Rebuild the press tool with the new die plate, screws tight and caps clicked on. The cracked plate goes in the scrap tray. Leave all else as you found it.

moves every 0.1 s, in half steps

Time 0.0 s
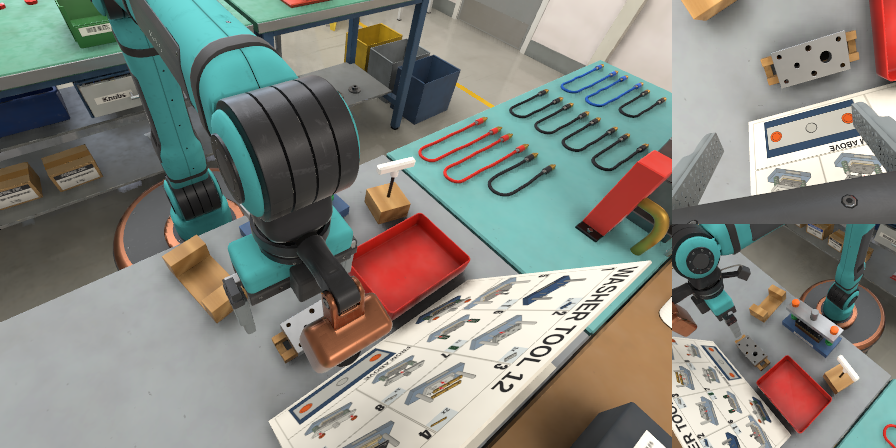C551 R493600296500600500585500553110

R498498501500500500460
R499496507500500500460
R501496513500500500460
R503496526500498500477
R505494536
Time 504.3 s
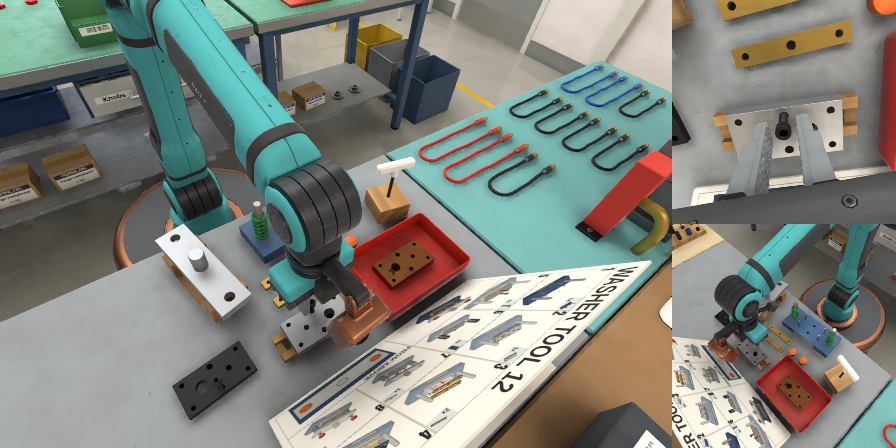C551 R498631311500600500577500564022

R498498501499500498478
hold
hold
hold
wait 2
R498492501
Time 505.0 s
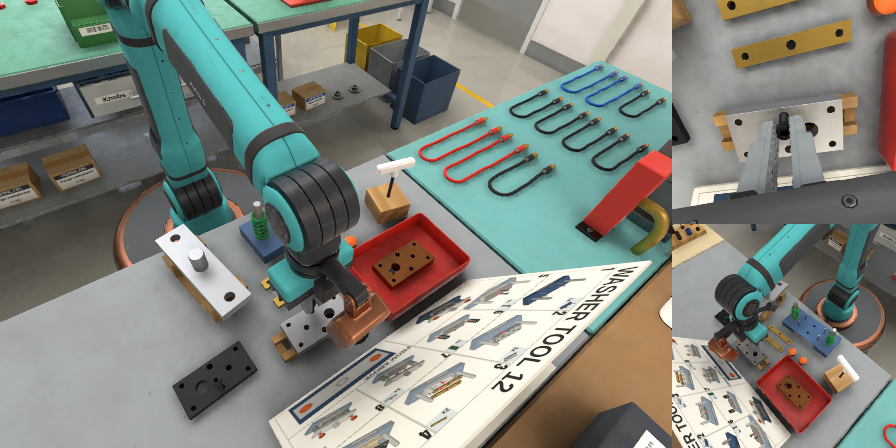C551 R498631311501600500577500564012

R498484501
R498476501
R499470503
R499468503
R498464501
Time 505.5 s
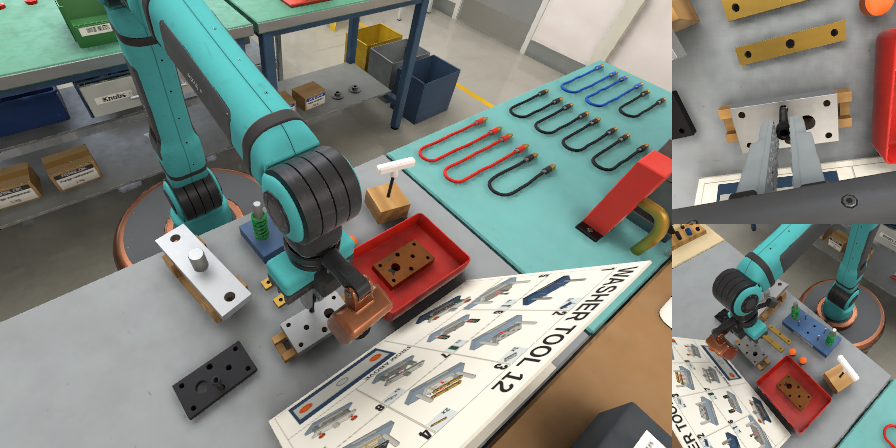C551 R498627311501600499577500564012

R496458500
R495454499500502500500
R485462495500514500500
R478474490501528502500
R468488484500538500500
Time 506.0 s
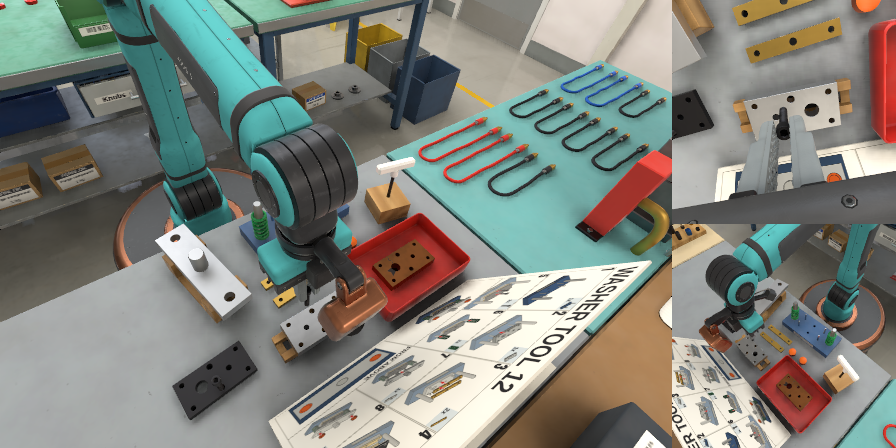C551 R495619310501600500582500557012

R466494480500542500500
R461498481500542500500
R463498480500542500500
R461498481498542501500
R461498481498544501500
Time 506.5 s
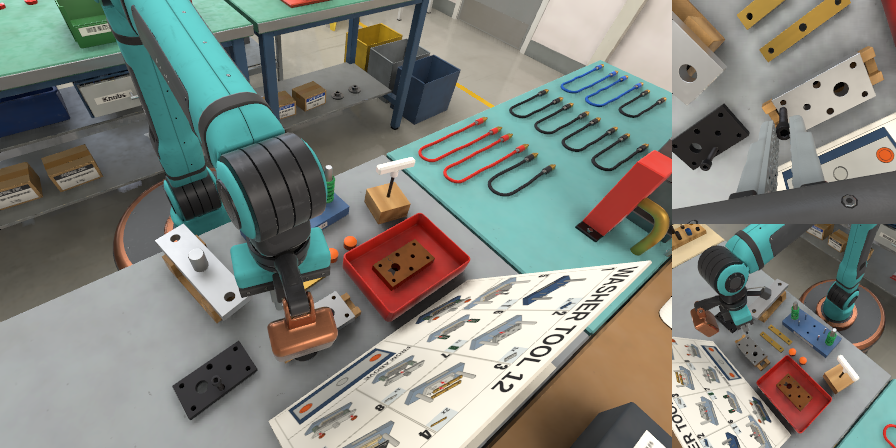C551 R489619306501600500595499532012

R461498481498544501500
R464500481500544500500
R463500480500542500500
R463500480500542500500
R461498481500542500500
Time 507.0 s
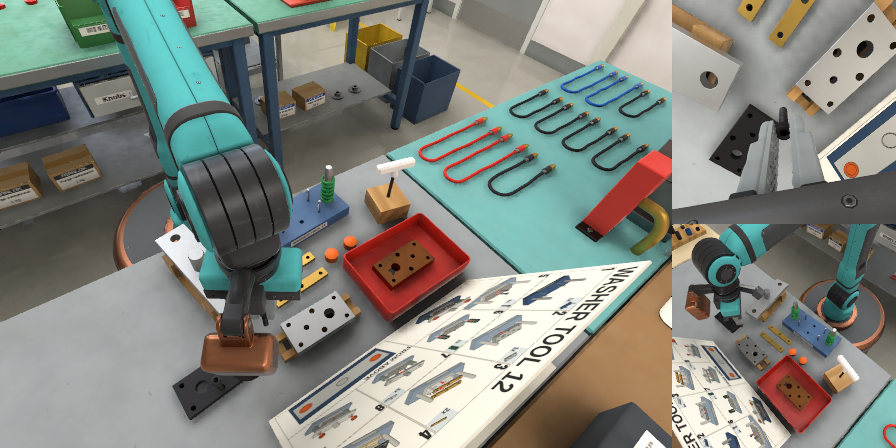C551 R480620301501600499600499498012

R461498481500544500500
R462498482500544500500
R463498480500544500500
R463498480501542502500
R463498480501542502500
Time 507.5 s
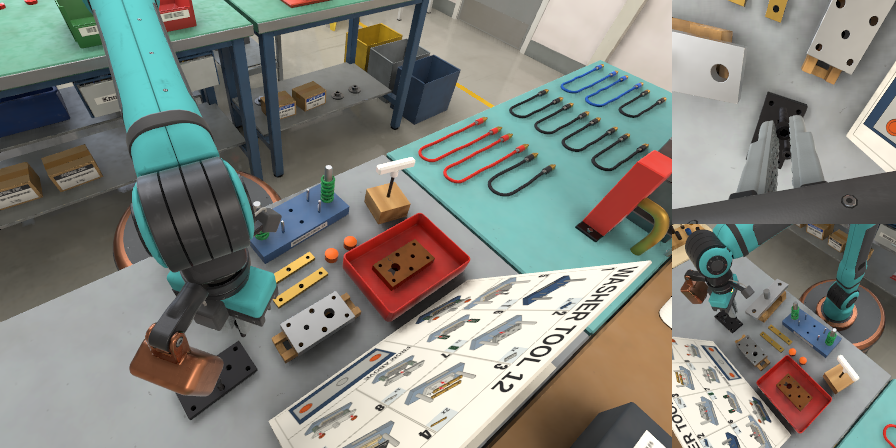C551 R473620296500600500594499467012

R464498481499542503500
R462498482498544501500
R462498482498544501500
R461498481500544500500
R463498480500542500500
